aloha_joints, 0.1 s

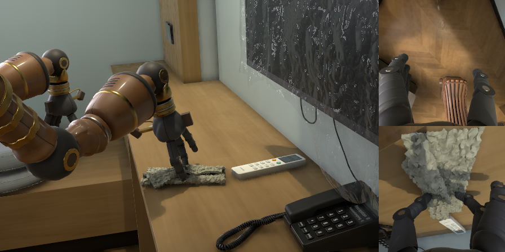R joints 37 -10 68 -20 -98 -27, 674 -197 29, 13 -20 -97, 88 48 2, 49, tips 0 -31 146, 23 95 135, 0 35 147, -23 95 135. L joints 48 0 50 0 -98 90, 699 237 26, 0 0 -100, 0 -100 0, 126, tips 0 76 145, 23 -74 147, 0 -74 147, -23 -74 147. Torso joints 698. Camera -264 -887 516, 78 55 -31, 56 -83 -7
[0.832, 0.000, 0.880, 0.000, -1.712, 1.571, 1.00, 0.000, 0.076, 0.145, 0.023, -0.074, 0.147, 0.000, -0.074, 0.147, -0.023, -0.074, 0.147, 0.638, -0.169, 1.195, -0.351, -1.711, -0.480, 0.38, 0.000, -0.031, 0.146, 0.023, 0.095, 0.135, 0.000, 0.035, 0.147, -0.023, 0.095, 0.135, 0.698]

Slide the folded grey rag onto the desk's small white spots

[0.833, 0.000, 0.880, 0.000, -1.713, 1.571, 1.00, 0.000, 0.076, 0.145, 0.023, -0.074, 0.147, 0.000, -0.074, 0.147, -0.023, -0.074, 0.147, 0.638, -0.169, 1.196, -0.351, -1.711, -0.480, 0.55, 0.000, -0.043, 0.145, 0.023, 0.102, 0.129, 0.000, 0.042, 0.147, -0.023, 0.103, 0.129, 0.698]
